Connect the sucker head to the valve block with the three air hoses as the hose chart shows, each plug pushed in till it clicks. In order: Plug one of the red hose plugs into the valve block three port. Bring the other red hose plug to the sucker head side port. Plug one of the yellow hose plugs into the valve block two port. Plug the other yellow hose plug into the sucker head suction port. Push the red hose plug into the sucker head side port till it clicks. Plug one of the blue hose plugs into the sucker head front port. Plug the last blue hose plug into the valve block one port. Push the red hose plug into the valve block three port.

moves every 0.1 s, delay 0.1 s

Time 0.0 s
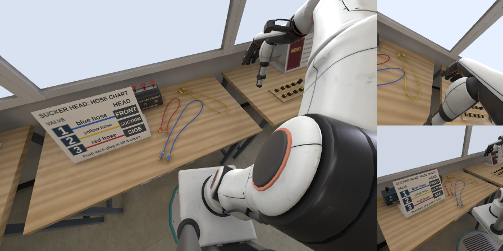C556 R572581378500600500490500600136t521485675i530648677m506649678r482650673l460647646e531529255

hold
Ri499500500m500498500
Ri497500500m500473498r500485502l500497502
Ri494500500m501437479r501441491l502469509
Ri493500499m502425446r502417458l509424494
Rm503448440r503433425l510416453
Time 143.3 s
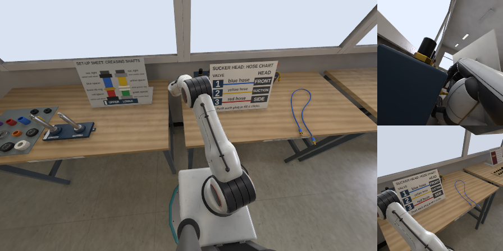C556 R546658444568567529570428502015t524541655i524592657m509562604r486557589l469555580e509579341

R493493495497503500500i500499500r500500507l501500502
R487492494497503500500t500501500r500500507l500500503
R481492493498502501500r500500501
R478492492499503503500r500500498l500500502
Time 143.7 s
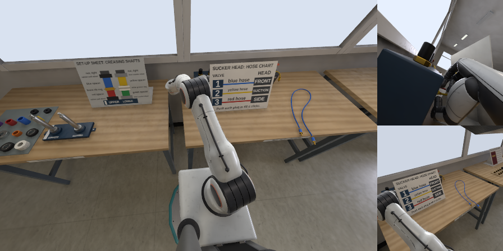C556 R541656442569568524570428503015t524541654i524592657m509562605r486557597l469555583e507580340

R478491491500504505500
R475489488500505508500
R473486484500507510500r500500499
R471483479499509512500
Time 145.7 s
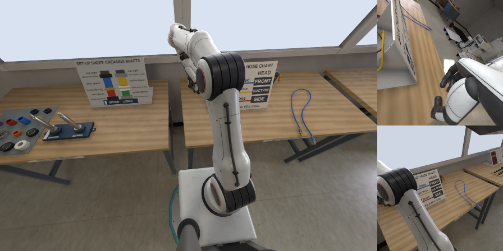C556 R516626394492599491577500436014t524541655i524592657m509562605r486557594l469555585e520547319

R524493484498514512500
R526495485498515512500
R528496486498515511500
R529497488498514511500
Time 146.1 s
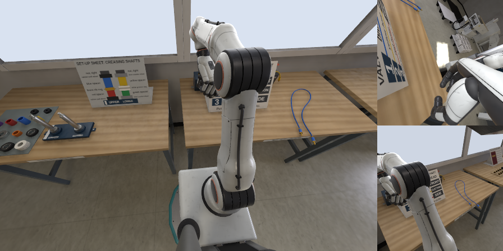C556 R525623388473596493560511421014t524541655i524592657m509562605r486557594l469555585e530542314

R529497489499514512500
R531499490499514512500
R533500490500515511500
R534502492500515511500
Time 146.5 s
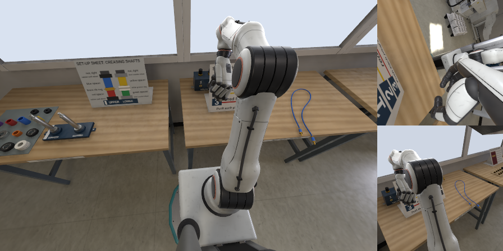C556 R537622384455589500539519410014t524541655i524592657m509562605r486557594l469555585e539540310

R535503493501514510500
R537505495502514510500
R537505496502515510500
R534505497502513509500
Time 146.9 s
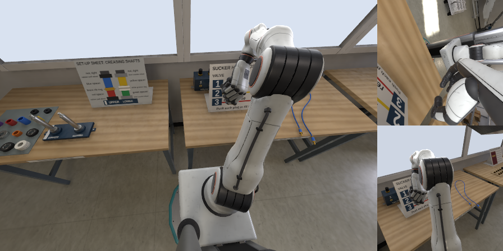C556 R551624382443581513515525404014t524541655i524592657m509562605r486557594l469555585e549539308

R529505497502511508500
R522504497502509506500
R516503498502507504500
R508502499
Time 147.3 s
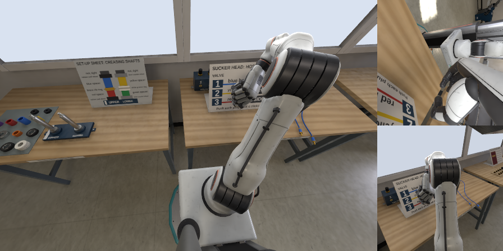C556 R563626382437573525496529404014t524541655i524592657m509562605r486557594l469555585e556540307

R503500499
R500499499
hold
hold
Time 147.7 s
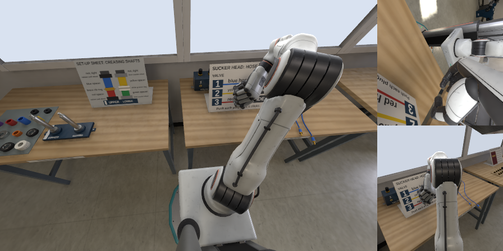C556 R564626382437573526494529405014t524541655i524592657m509562605r486557594l469555585e558541307

hold
R498499499
R498500499
hold
hold
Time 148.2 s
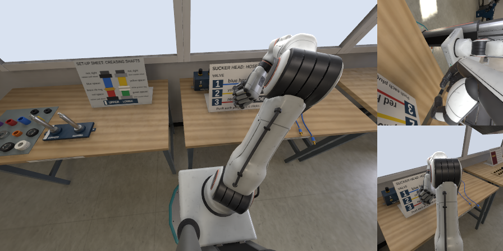C556 R564626382437573526494529405014t524541655i524592657m509562605r486557594l469555585e557540307

hold
B500498500
B501494500
R500499499 B502487500
B502479500
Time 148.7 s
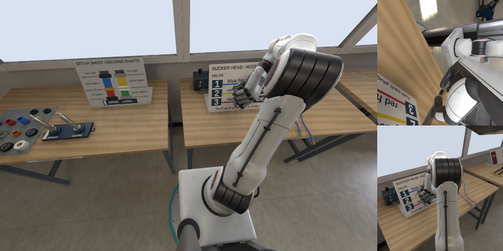C556 R564626382437573526494529405014t524541655i524592657m509562605r486557594l469555585e557540307

B503471500
B503464500
B504459499
B505454499
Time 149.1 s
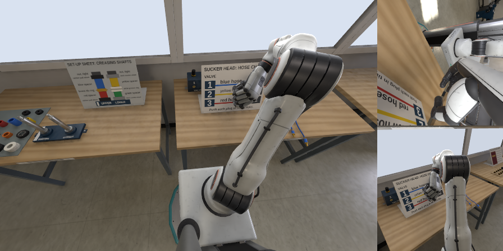C556 R564626382437573526494529405014t524541655i524592657m509562605r486557594l469555585e555540306

B506448499
B506442500
B506439500
B507435499
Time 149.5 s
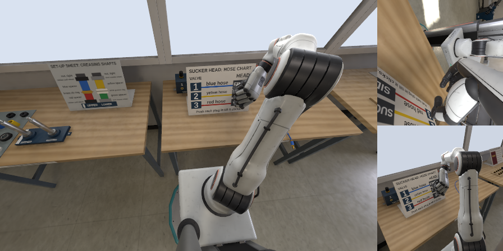C556 R564626382437573526494529405014t524541655i524592657m509562605r486557594l469555585e554540306

B507433499
B507429499
B507430499
B508429500
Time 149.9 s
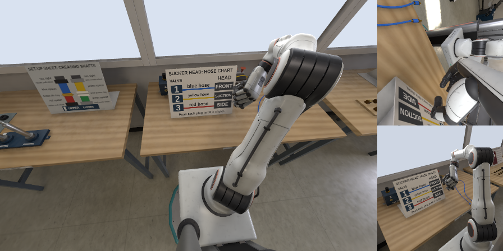C556 R564626382437573526494529404014t524541655i524592657m509562605r486557594l469555585e553540306

B508429500
B508429499
B507431499
B507434499
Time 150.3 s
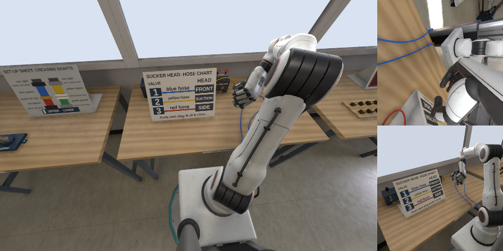C556 R564626382437573526494529404014t524541655i524592657m509562605r486557594l469555585e553540306

B507435500
B506439500
B505445499
B505450499
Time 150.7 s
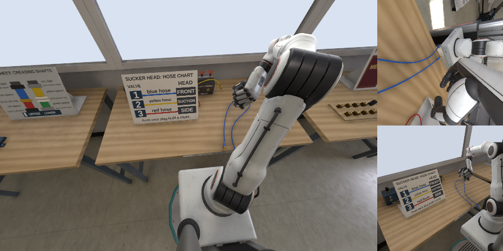C556 R564626382437573526494529404014t524541655i524592657m509562605r486557594l469555585e554540306

B505456500
B504461500
B503468499
B503475499
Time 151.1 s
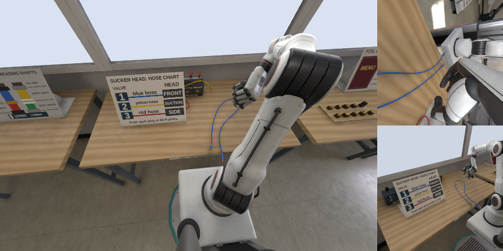C556 R564626382437573526494529404014t524541655i524592657m509562605r486557594l469555585e555540306

B502481500
B501489500
hold
hold
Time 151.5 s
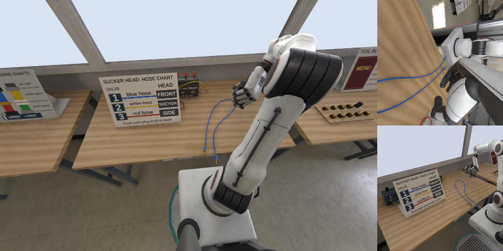C556 R563626382437573526494529404014t524541655i524592657m509562605r486557594l469555585e557541307

hold
hold
R500500500t500499500
R497504507501501502500t500497500i500503500
R493508516502503504500
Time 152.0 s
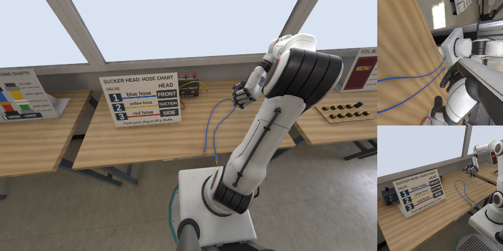C556 R564626382437573526494529405014t524541655i524592657m509562605r486557594l469555585e557540307

R490513526503504506500
R488517532504505508500
R486520537505506510500
R484522542506507511500
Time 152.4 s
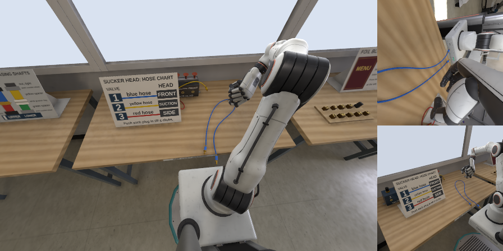C556 R559631393432566531487531406019t524538655i524595657m509562605r486557594l469555585e560546314

R483523543506508511500
R483523542506508510500
R483523543507509510500
R483522542507509510500
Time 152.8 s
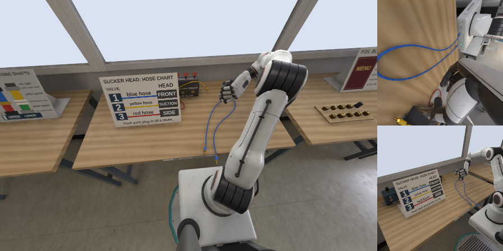C556 R552641412426553542473533410019t524538655i524595657m509562605r486557594l469555585e564557326

R484521538507508510500
R486518533506507509500
R489513525505507507500
R492509518504505504500
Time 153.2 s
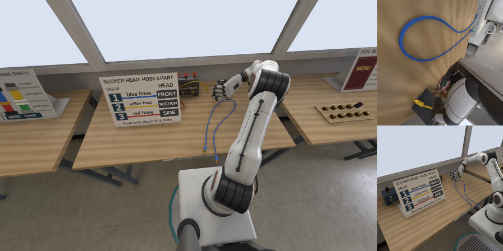C556 R544650430424539552459535415019t524538655i524595657m509562605r486557594l469555585e566570335

R496504509503503502500
hold
hold
hold
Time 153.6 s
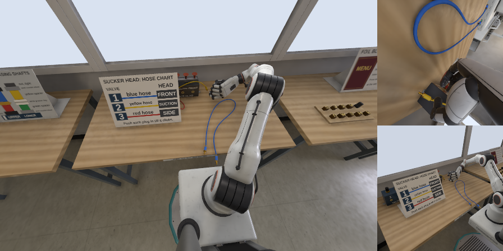C556 R542652435425534557454535418019t524538655i524595657m509562605r486557594l469555585e567573337

hold
hold
R495502506
R490506513
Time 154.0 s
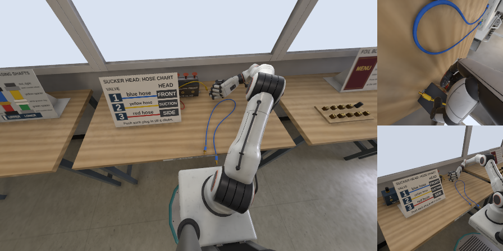C556 R542652435425534557454536419019t524538655i524595657m509562605r486557594l469555585e567573337

R485508515
R484507512
R484505510
R486505509
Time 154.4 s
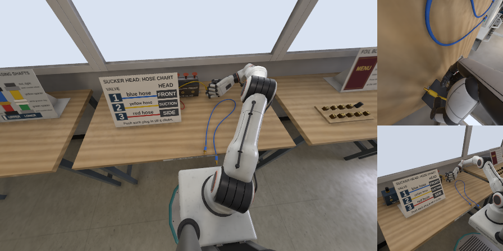C556 R536656441425534557454535418019t524538655i524595657m509562605r486557594l469555585e565578341

R489504508
R493503505
R496500503
R497500501
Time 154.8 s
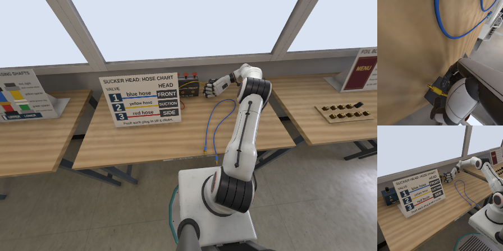C556 R532658445425534557454536419019t524538655i524595657m509562605r486557594l469555585e563581343

R498500500
hold
hold
hold
R501498498t500507500i500494500
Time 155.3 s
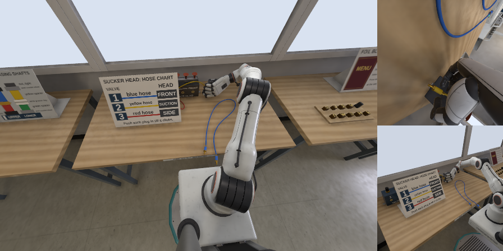C556 R531658445425534557454536419019t524538655i524595657m509562605r486557594l469555585e562582343

R502498497
Ri500494500
Rt500501500i501494500
Ri501494500
